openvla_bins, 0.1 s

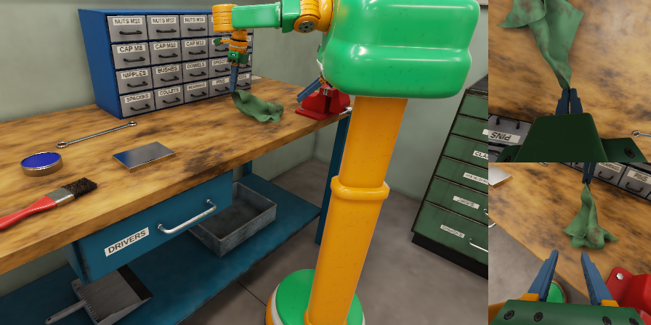R 199 -231 1080, -71 55 44, 20 -44 88, 42. L -42 -280 1152, -14 86 49, -33 43 -84, 2. Camera 1293, 4 -88 -48

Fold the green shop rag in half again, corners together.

128 128 128 128 128 128 134 126 129 128 128 127 129 6
